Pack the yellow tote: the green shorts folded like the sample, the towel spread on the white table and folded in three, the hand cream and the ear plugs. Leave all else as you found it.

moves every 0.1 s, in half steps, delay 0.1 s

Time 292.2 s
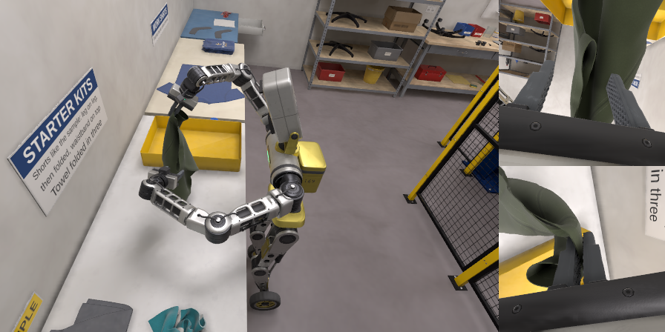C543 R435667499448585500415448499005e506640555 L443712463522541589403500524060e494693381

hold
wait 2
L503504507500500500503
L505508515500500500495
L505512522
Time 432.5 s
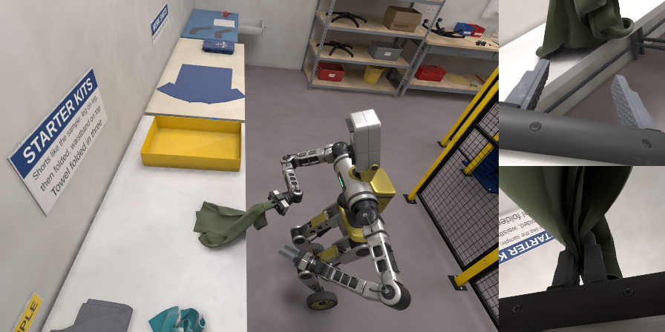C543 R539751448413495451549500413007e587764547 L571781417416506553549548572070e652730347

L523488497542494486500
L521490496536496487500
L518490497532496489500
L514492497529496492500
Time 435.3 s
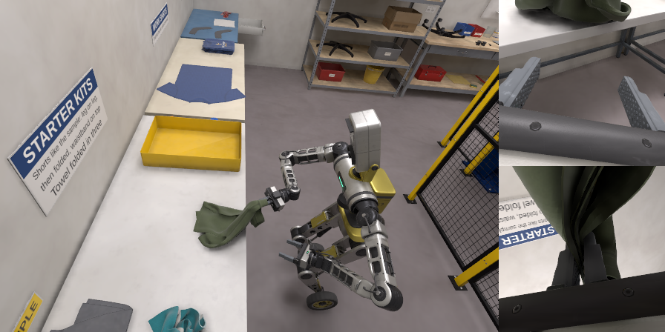C543 R532748452410498456543521412007e583757548 L572791423414522546551524583089e648735348

R469488516525508508500 L494492487473500514500
R469488516527508510500 L494490487473502514500
R466490517528508508500 L494490487470502514497
R463492518528508508500 L496490488469500516500
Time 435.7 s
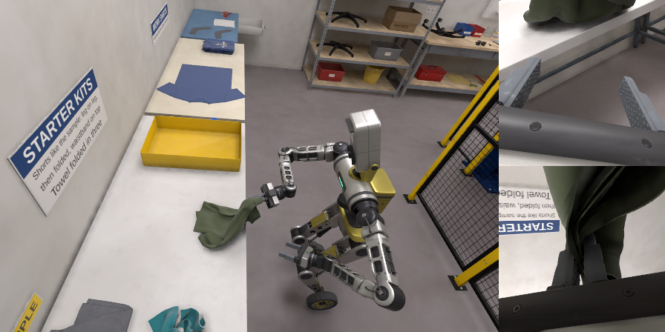C543 R525745455408500461536540416007e581750549 L571789420412522542548546575086e649733347

R462494519530508509500 L495492485469500516500
R462496519531506507500 L495492485468500513500
R460498520532506505500 L492490486467500515500
R460500520530504504500 L494490487467500515500
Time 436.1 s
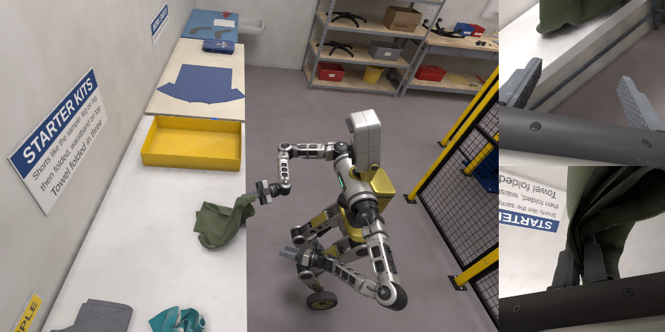C543 R517745459406503466529560426007e579743549 L570787417410522537541568561086e650732347

R460502520531504503500 L495490485469500516503
R460502520531504503500 L495488485469500516500
R460502520531504503500 L492490486467500515497
R460502520531504503500 L494490487470500514500
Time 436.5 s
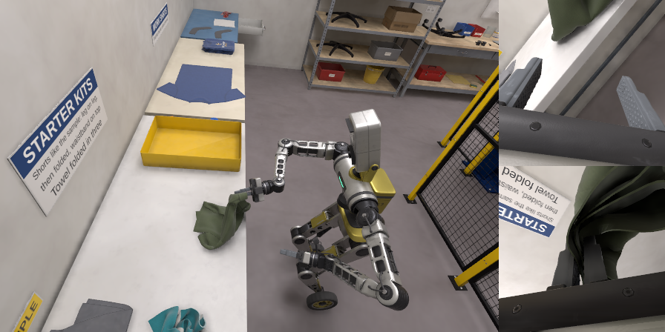C543 R508745463405508470525576441007e577737550 L568784414407520532533584542086e651731347

R460502520529504502500 L494490487470500514496
R461502518529504502500 L496490488470500514500
R461502518529504502500 L496490488473500514500
R463502518527502502500 L496492488474500512500
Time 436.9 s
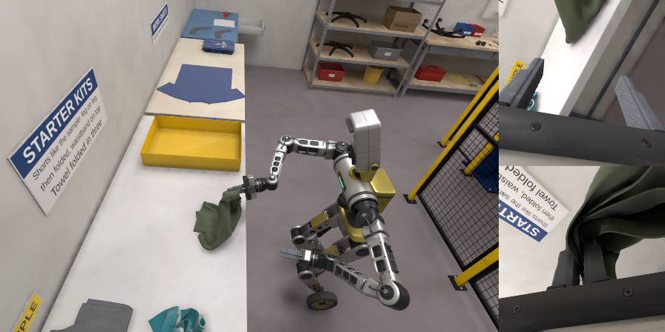C543 R499746467404513475522588458007e576731548 L567782411406517528524594523082e651731347

R466504517525502501500 L495492490476500513500
R467502515523502500500 L495492490477500511503
R470502514521502501500e496470488 L496492491479500511500
R473502514520502503500e496470488 L496492491480500509496
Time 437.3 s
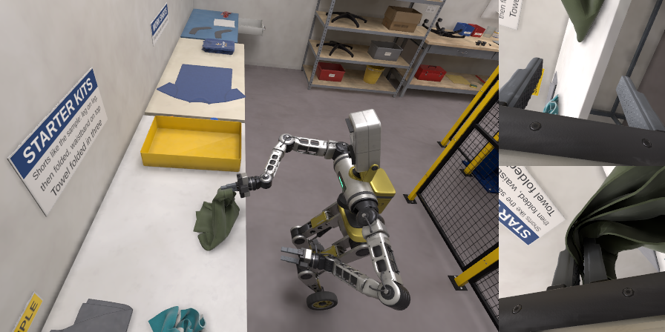C543 R492747470403516479521594474007e576726546 L566780409404514525516599506085e652730347

R477502511518502502500e498474485 L497494493483500508500e500498500
R484502507512502500500 L498496496490500505500
hold
hold
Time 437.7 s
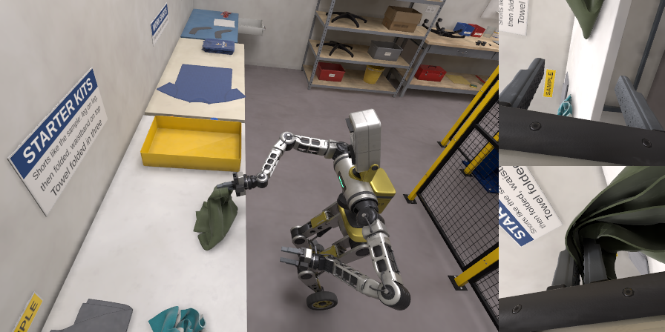C543 R488747472403517482520596482007e575723544 L566780408404512524512599497081e652730347

hold
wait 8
R501502503
R505508510496502500500
R509518520491502499500
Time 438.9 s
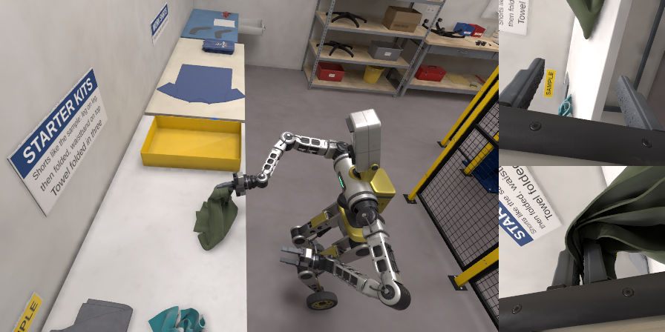C543 R488747472403517482520596481007e575724545 L566780408404512524512599497081e652730347

R511522523490502501500
R512524526489502503500
R512524526487504502500
R512526526487504499500
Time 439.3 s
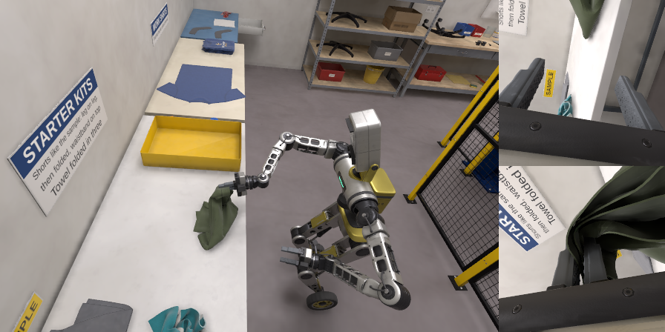C543 R491752477403515482519594473007e577728550 L566780408404512524512599497081e652730347

R513528524487504499500
R513528524484504500500
R512530522483504501500
R512528519483504501500
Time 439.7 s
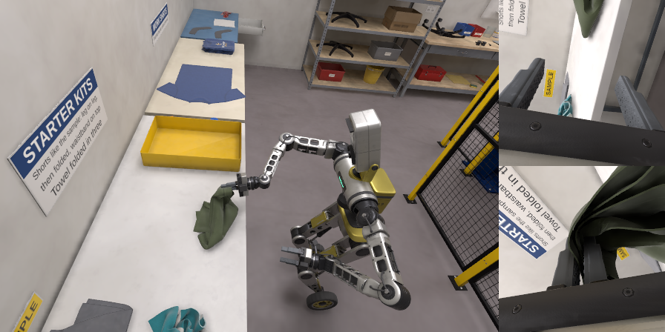C543 R493758483402514484519590462007e578734555 L566780408404512524512599497081e652730347

R511530516484504500500
R510530511484504500500
R509530505488504500500
R508528498495504501500
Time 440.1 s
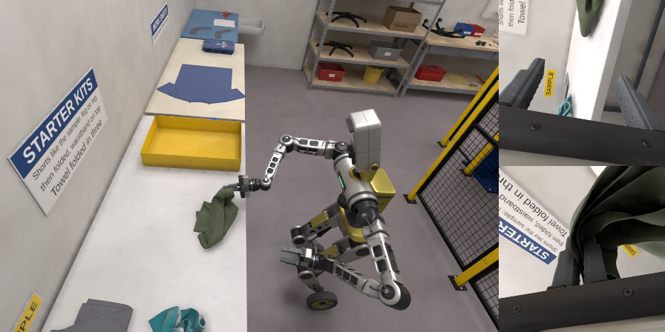C543 R496765486402512485518585451007e580739557 L566780408404512524512599497081e652730347

R512528491501502503500
R520530486505502503500
R526528481507504504500
R533526473507504504500
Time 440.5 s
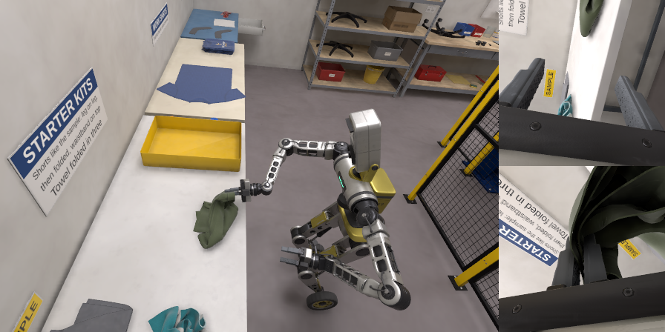C543 R499771484401511487516586451007e580744554 L566780408404512524512599497081e652730347

R537526471507502504500
R538526469508502502500
R538528469508504502500
R536526468507504504500
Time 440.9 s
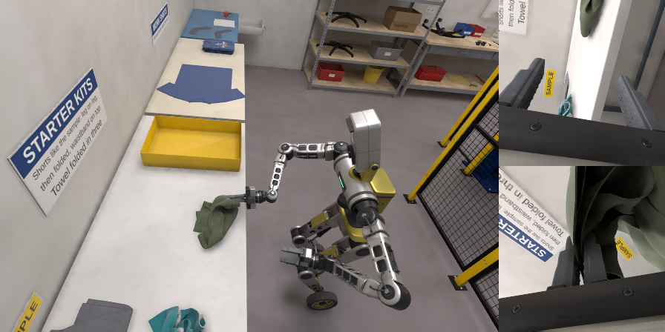C543 R507776477401509489513589456007e580748548 L566780408404512524512599497081e652730347

R535526470508502502500
R531526472510502504500
R528528473512502503500
R525526471515502502500
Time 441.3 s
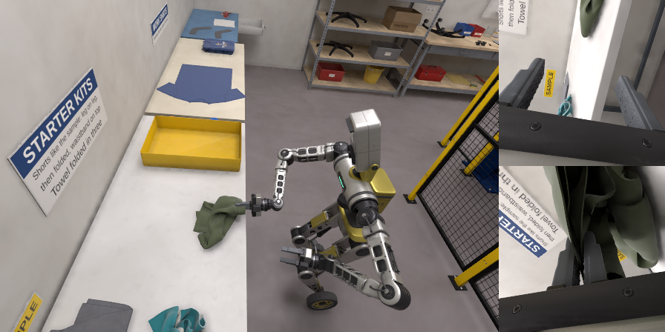C543 R514782471401507492509592462007e580753541 L566780408404512524512599497081e652730347

R525524471518502502500
R524526472518502502500
R523524474517502503500
R522524476517500503500
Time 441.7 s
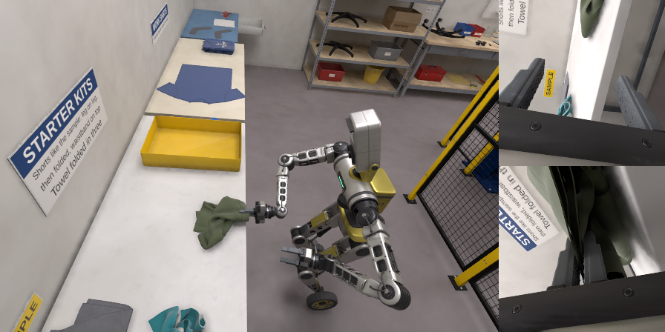C543 R519788465400506494507596473007e581756534 L566780408404512524512599497081e652730347

R522522479515500502500
R521518480516500500500
R522518483516500500500
R521518485516500500500
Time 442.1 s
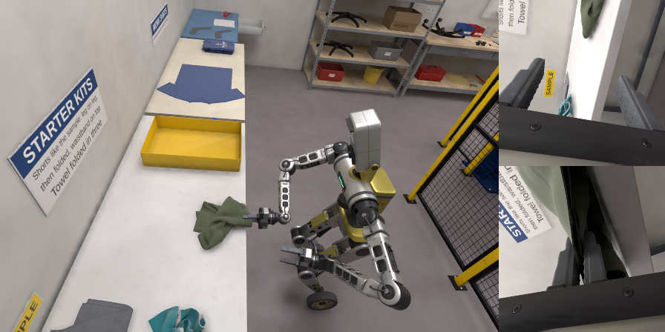C543 R524792461400505495506599485007e582758528 L566780408404512524512599497081e652730347

R520516486515500502500
R520514486513498501500
R519512488513498501500
R516512489512500500500
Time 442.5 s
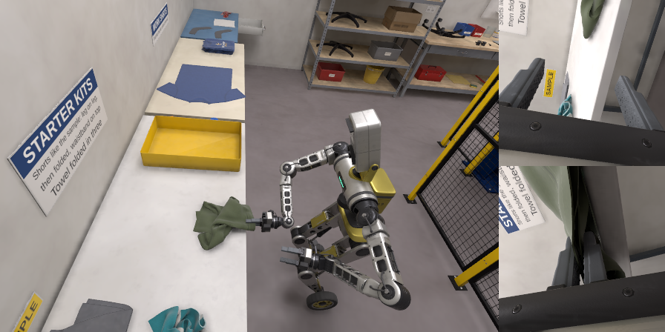C543 R528795458400504494504600496007e584760525 L566780408404512524512599497081e652730347

R509508494507500500500
hold
hold
hold
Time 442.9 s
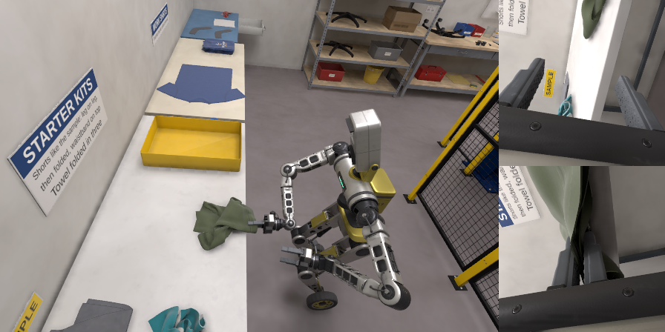C543 R530797457400504495504600500007e584760524 L566780408404512524512599497081e652730347

hold
L487492506497498493500
L472480516497498486500
L460472523495498481500
L458470523495498478500
